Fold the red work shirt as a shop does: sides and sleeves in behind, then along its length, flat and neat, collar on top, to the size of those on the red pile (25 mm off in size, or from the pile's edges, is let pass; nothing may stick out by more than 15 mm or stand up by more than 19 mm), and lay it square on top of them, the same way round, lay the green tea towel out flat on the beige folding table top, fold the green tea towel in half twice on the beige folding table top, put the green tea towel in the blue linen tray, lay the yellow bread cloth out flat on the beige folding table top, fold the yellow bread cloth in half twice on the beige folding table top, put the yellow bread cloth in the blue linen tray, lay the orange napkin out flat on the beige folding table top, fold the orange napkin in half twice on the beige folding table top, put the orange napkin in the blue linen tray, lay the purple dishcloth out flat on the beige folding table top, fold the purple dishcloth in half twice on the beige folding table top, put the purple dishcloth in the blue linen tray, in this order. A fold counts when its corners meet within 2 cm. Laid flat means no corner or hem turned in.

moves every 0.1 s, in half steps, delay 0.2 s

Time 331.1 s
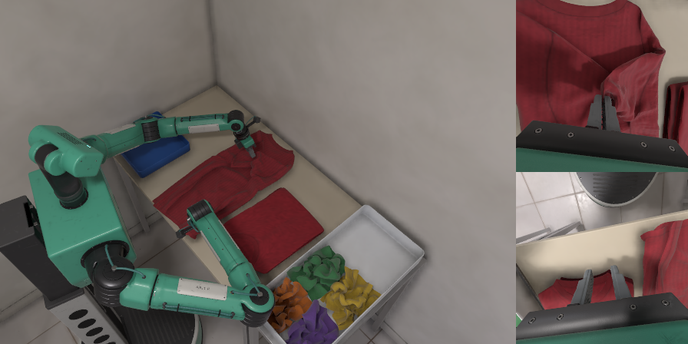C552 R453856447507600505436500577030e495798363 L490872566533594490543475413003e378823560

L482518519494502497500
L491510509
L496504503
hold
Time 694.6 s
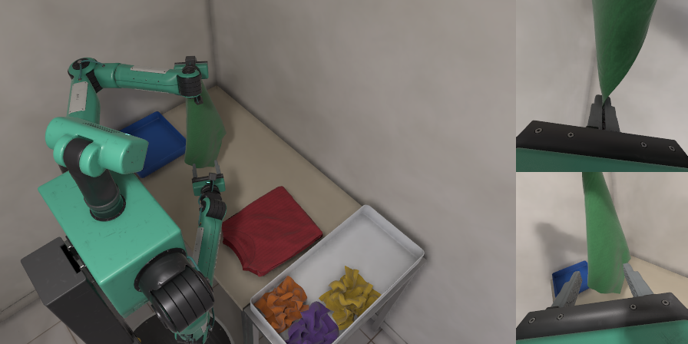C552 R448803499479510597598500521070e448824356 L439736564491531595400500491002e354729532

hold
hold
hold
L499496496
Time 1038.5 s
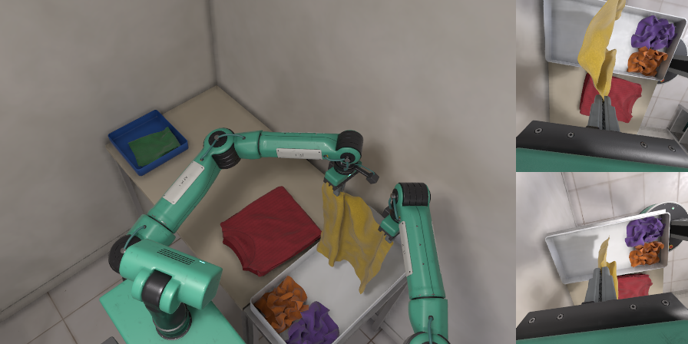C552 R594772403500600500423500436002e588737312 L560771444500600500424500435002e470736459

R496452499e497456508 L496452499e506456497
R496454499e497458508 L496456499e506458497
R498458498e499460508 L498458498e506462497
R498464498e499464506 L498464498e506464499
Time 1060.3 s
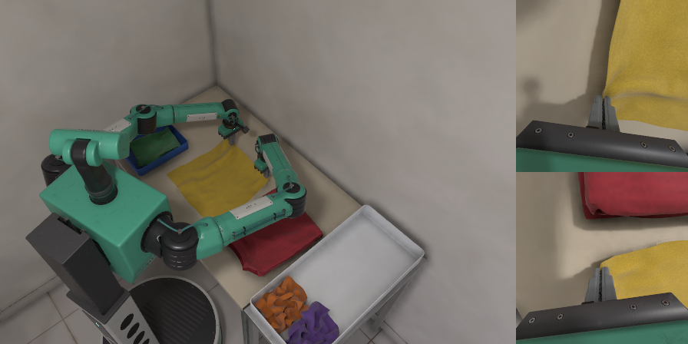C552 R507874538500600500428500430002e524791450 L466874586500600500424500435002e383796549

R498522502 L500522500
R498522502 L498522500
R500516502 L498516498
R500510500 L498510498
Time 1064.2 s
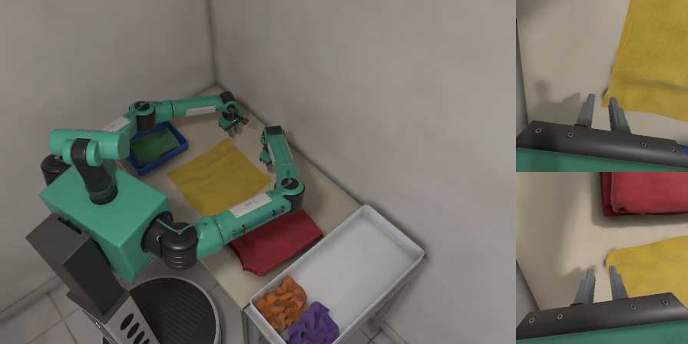C552 R512866543500600500428500430024e523788452 L468866595507600506424509435024e382793550

R491462491 L480460505497500505500
R491464491 L478462503497500505500
R491462491 L478462503496500503500
R491462491500500500503 L478462503496500503503
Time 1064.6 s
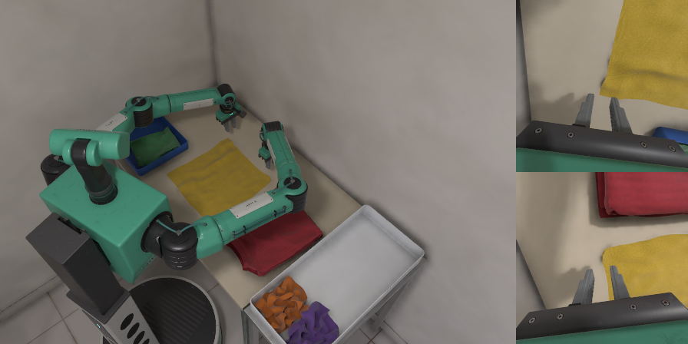C552 R511858541500600500428500430027e524784451 L464858597503600503424505435027e380788552

R491466491 L482466502
R493472493 L484472502499500504500
R495478495 L488480502
R495486497 L492486499
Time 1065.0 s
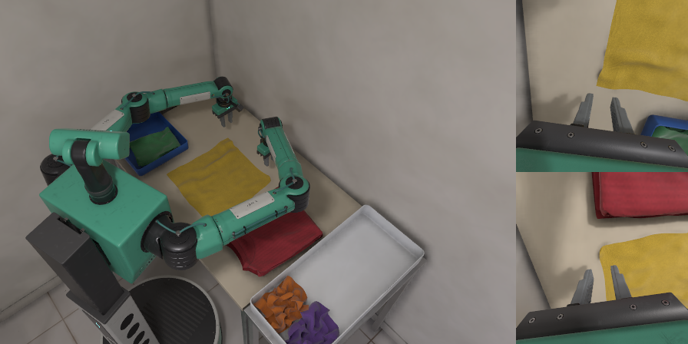C552 R509851540500600500428500430030e526781449 L461851598502600501424502435030e377785554

hold
R498496498
hold
hold
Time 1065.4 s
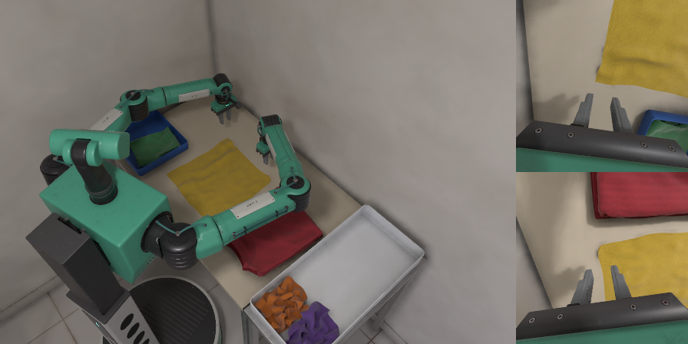C552 R509848539500600500428500430030e526779448 L459848598500600501424500435030e376783554

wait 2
R498502498 L496502499
R498514498e495514509 L496512499e511516494
R498530498e495528509 L498528498e513530494
R498544498e495544507 L498544498e513546494
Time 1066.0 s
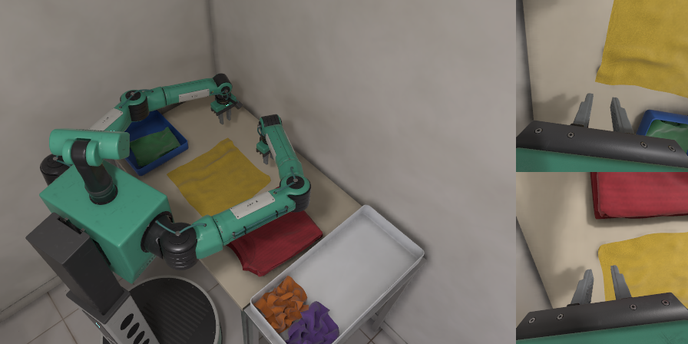C552 R509848539500600500428500430030e526780448 L459849598500600500424500435030e376784554

R498548500e495548507 L498548498e513550494
R498538500e495542507 L498538498e511542494
R498534498e497540506 L497534496e511538494
R497530496e497538506 L497530496e511538494
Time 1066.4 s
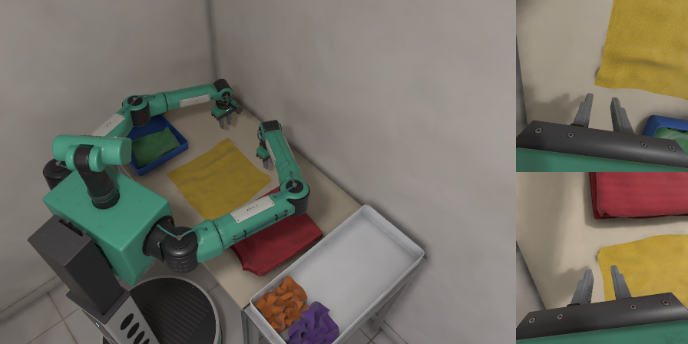C552 R509857540500600500428500430030e526787449 L459857598500600500424500435030e377791554

R497530496e497536506 L498530498e511536494
R498534498e497542506 L498534498e511540494
R500536500e495542507 L498534498e512542496
R500536498e497544506 L496536499e512546496
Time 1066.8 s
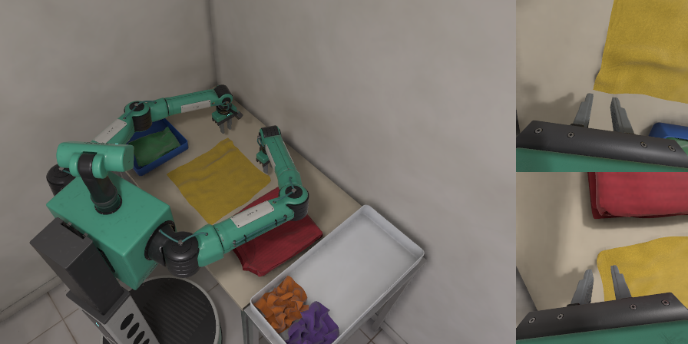C552 R509865539500600500428500430030e526796449 L459865598500600501424500435030e377800554

R498526498e497540506 L496528499e510540497
R498514498e497526506 Le510528497
hold
L497498496
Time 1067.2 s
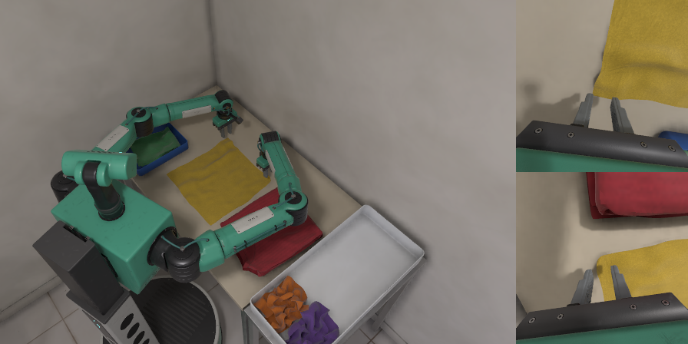C552 R509872539500600500428500430030e526803448 L459873598500600500424500435030e377807554

hold
hold
R498502500
R496502501500500500503
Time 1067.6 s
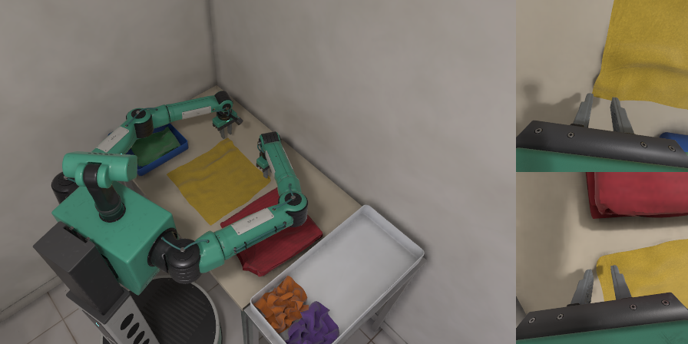C552 R509872539500600500428500430030e526803448 L459872598500600500424500435030e376807554

R495508505500502500500
R493512509500502500493
R494516513498504500500
R494518513498504500491
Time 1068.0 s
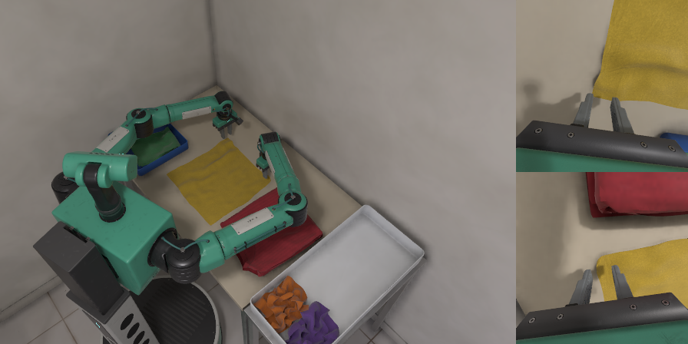C552 R509874540500600500428500431033e525804450 L459872598500600500424500435030e377807554

R493520511
R495520509500502500500
R497520506
R496518503
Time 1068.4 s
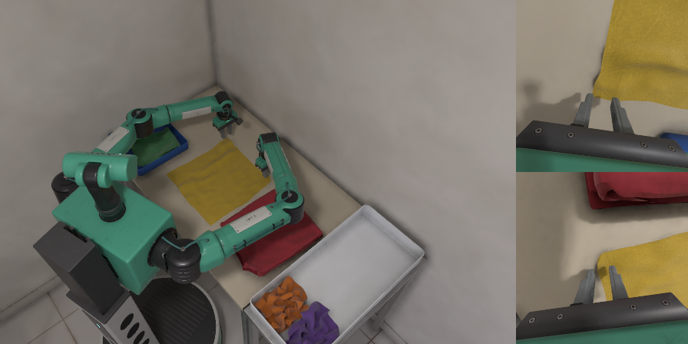C552 R508878543499600499426499432024e523806453 L459873598500600500424500435030e376807554

R496512501
R498506500
hold
hold
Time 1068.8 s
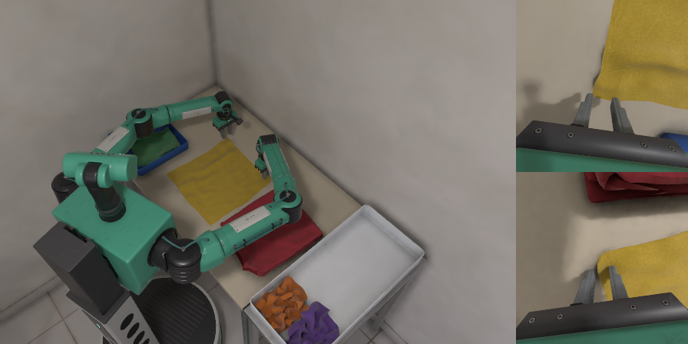C552 R507881544499600499426498433024e522808454 L459873598500600500424500435030e376807554

hold
R498500498
hold
R500502498
R500502498
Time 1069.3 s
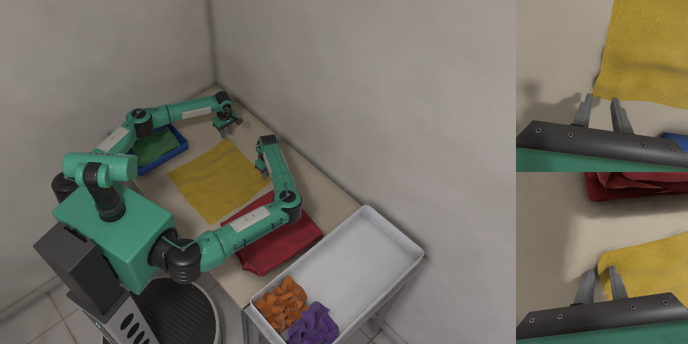C552 R507882544499600499426499433024e522808454 L459873598500600500424500435030e376807554

R498504498
R498504498
R498504498
hold
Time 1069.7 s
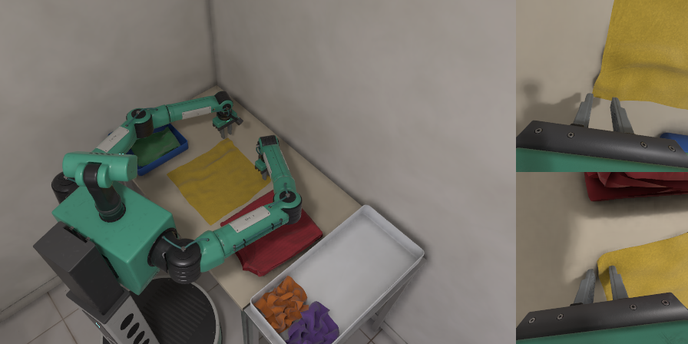C552 R507883544499600499426499433024e522809454 L459873598500600500424500435030e376807554

hold
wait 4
R498504498500502502500
R498502498500502502497
R497502496
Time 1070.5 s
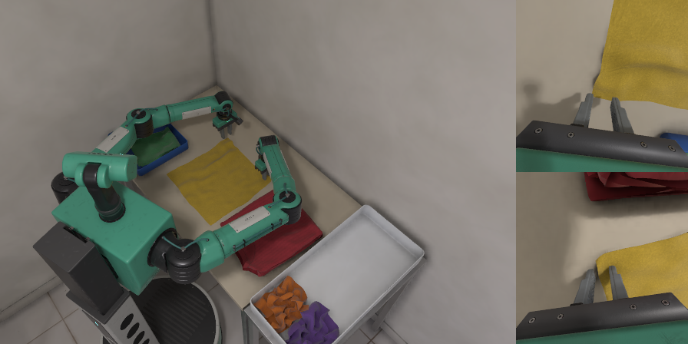C552 R507883544499600499426498433024e522809454 L459873598500600500424500435030e377807554

R495502495500500500496
hold
R495502495500500500497
R495504495
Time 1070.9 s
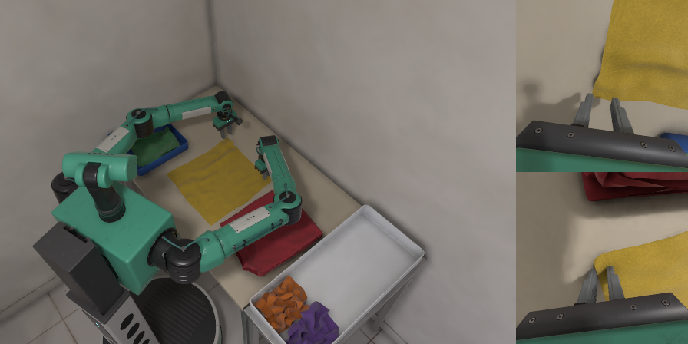C552 R507883544498600499425498433017e522809454 L459873598500600500424500435030e377807554

R495504495500500500496
R495502495
R495502493498500500497
R495504493
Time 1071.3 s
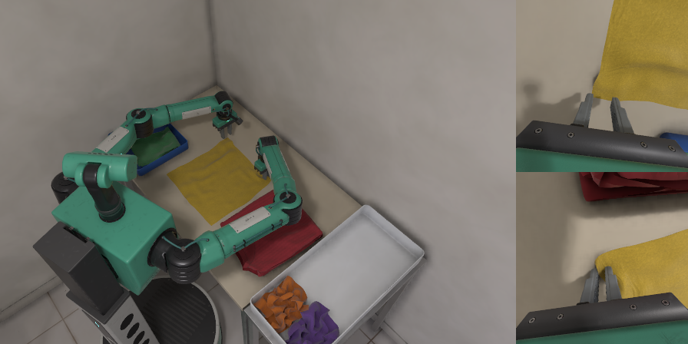C552 R506883544498600499425498434011e522809454 L459872598500600500424500435030e377807554

R495504495498500502497
R495504495
R497506494496500503500
R497504496496498503500
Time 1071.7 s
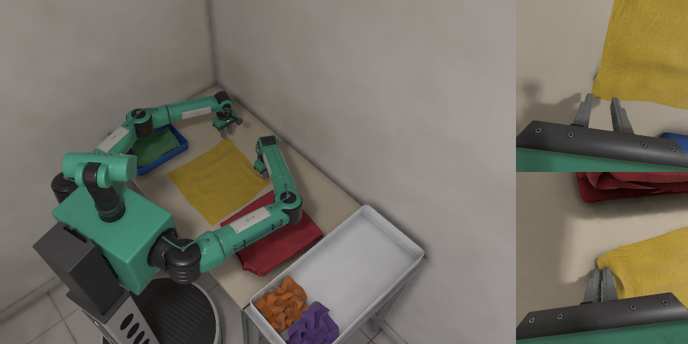C552 R506882543497600498425496434004e522809453 L459872598500600501424500435030e377807554

R497504496496498503500
R497504496498500502490
hold
hold
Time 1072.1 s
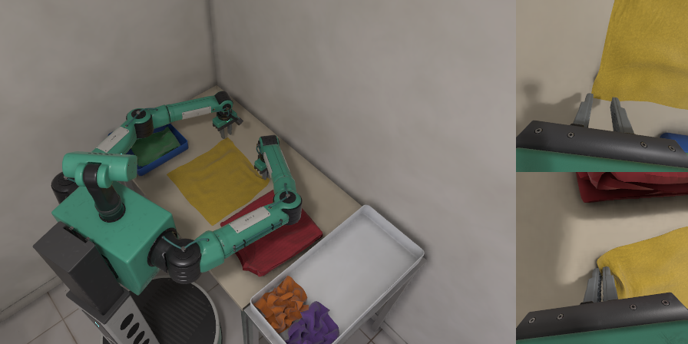C552 R506882543495600496426494433003e522809454 L459873598500600500424500435030e377807554

hold
R497504496500500498500
R495498497501500496500
R495488495505500493500
R493480495505498493500
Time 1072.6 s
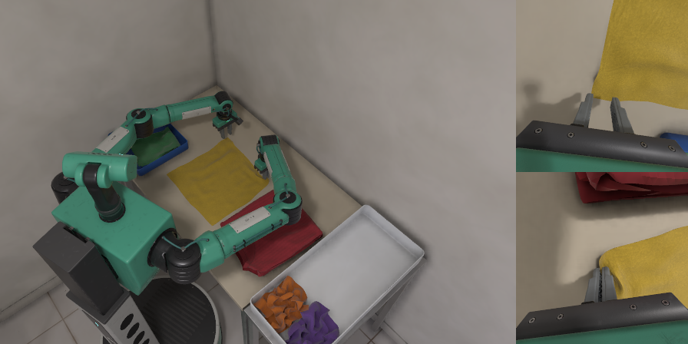C552 R506882543495600496426494434002e522809454 L459873598500600500424500435030e377807554

R493472495505498493500
R491466495
R491466493
R489470495
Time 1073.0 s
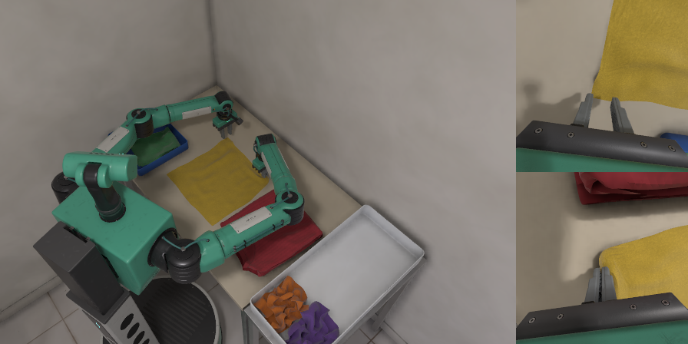C552 R504877542500600500426500433001e524806452 L459873598500600500424500435030e377807554

R491478495
R494486497
hold
R498496498
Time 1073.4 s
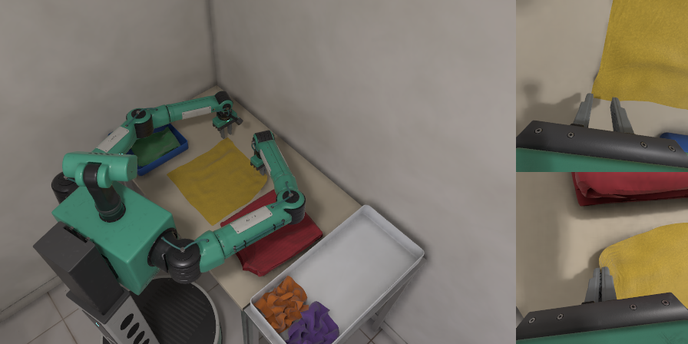C552 R503872541500600500426500433001e524804451 L459872598500600500424500435030e376807554

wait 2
R500502498
R502504500
R504510499
R506514501
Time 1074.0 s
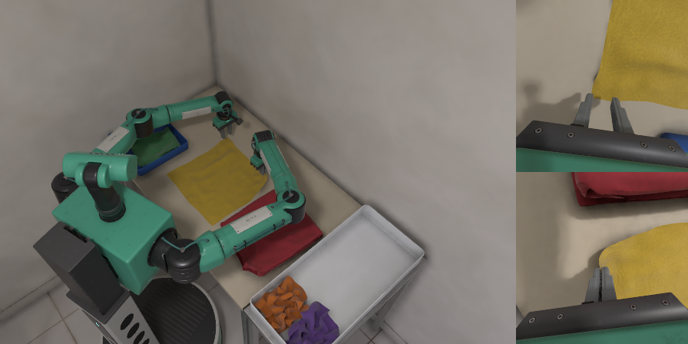C552 R503872541500600500426500433001e524803451 L459873598500600500424500435030e377807554

R506520501
R506522501
R504522501
R506522503
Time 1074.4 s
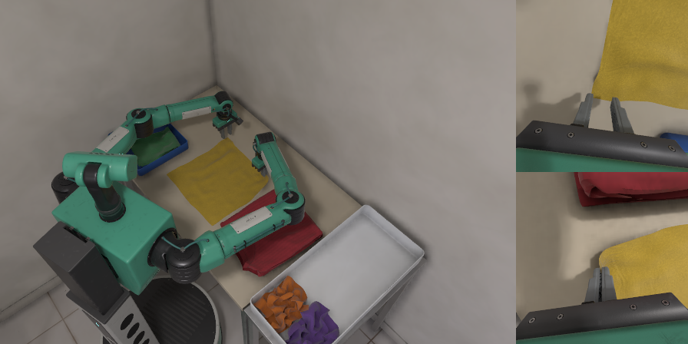C552 R504876542500600500426500433001e524805452 L459873598500600500424500435030e377807554

R504522501
R502518500
R500512500
R500512498
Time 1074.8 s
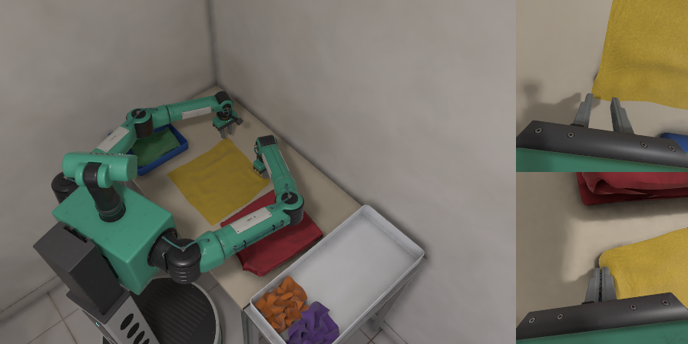C552 R506880542500600500426500433001e523808452 L459872598500600501424500435030e377807554

R500512498500500498500
hold
hold
hold
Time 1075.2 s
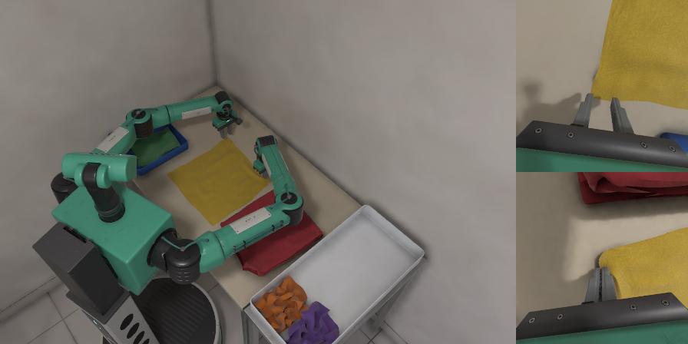C552 R506881543500600501426501433002e523808452 L459872598500600501424500435030e377807554

R499512496498500500514
R501512496498500500510
hold
R498494498
R498494498
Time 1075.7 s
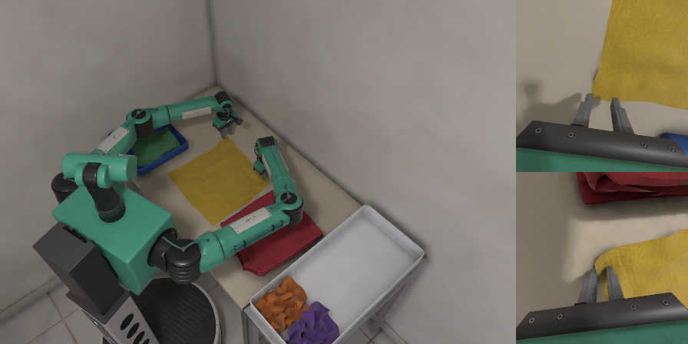C552 R506883543500600500426500433016e523809453 L459873598500600500424500435030e377807554

hold
hold
hold
hold
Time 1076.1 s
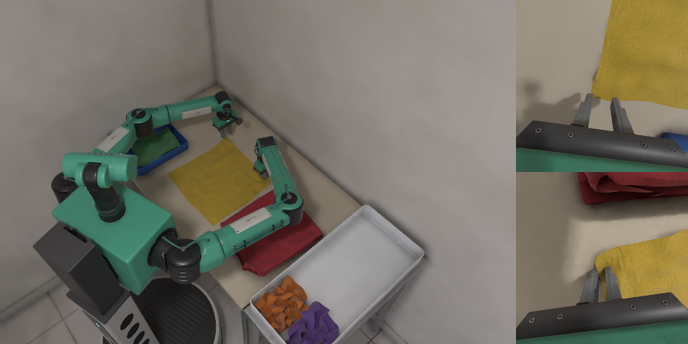C552 R506882543500600500426500433012e523809453 L459872598500600500424500435030e376807554

hold
R500498498
R504498499
R510498501
R514500502
R520500501
